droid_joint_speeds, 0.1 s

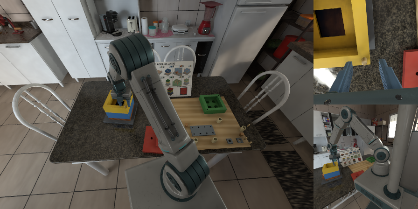R joints -20 37 -4 101 4 42 38, 558 153 203, 0 0 -100, -41 -91 0, 44. Torso joints 591. Base. Camera -4 125 838, 60 -21 -77, -33 -95 0

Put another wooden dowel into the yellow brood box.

[0.18, -0.26, -0.01, 0.35, -0.01, -0.10, -0.20, 0.60, 0.000, 0.000, 0.000, 0.00]
